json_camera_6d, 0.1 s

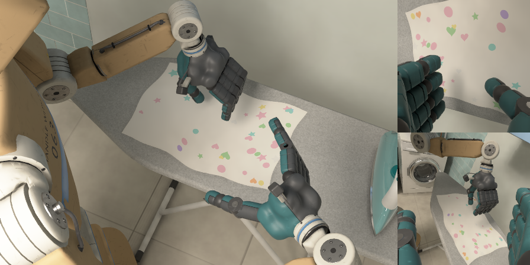R 105 74 1168, -50 -54 68, 76 -65 4, 156, tips 0 -96 181, 43 93 184, 14 93 184, -14 93 184, -43 93 184. L 42 -90 1507, 27 60 75, -88 -16 45, 70, tips 0 49 181, 43 -46 183, 14 -46 183, -14 -46 183, -43 -46 183. Camera 2240, 5 -51 -86
{"right": {"position": [0.105, 0.074, 1.168], "rotation": [-0.427, -0.534, -0.730, 0.757, -0.653, 0.036], "gripper": 0.156, "thumb": [0.000, -0.096, 0.181], "index": [0.043, 0.093, 0.184], "middle": [0.014, 0.093, 0.184], "ring": [-0.014, 0.093, 0.184], "little": [-0.043, 0.093, 0.184]}, "left": {"position": [0.042, -0.090, 1.507], "rotation": [-0.389, 0.782, -0.487, -0.880, -0.158, 0.449], "gripper": 0.070, "thumb": [0.000, 0.049, 0.181], "index": [0.043, -0.046, 0.183], "middle": [0.014, -0.046, 0.183], "ring": [-0.014, -0.046, 0.183], "little": [-0.043, -0.046, 0.183]}}

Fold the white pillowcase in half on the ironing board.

{"right": {"position": [0.106, 0.074, 1.168], "rotation": [-0.427, -0.535, -0.729, 0.756, -0.653, 0.037], "gripper": 0.156, "thumb": [0.000, -0.096, 0.181], "index": [0.043, 0.093, 0.184], "middle": [0.014, 0.093, 0.184], "ring": [-0.014, 0.093, 0.184], "little": [-0.043, 0.093, 0.184]}, "left": {"position": [0.048, -0.077, 1.524], "rotation": [-0.389, 0.783, -0.485, -0.911, -0.247, 0.332], "gripper": 0.070, "thumb": [0.000, 0.049, 0.181], "index": [0.043, -0.045, 0.184], "middle": [0.014, -0.045, 0.184], "ring": [-0.014, -0.045, 0.184], "little": [-0.043, -0.045, 0.184]}}
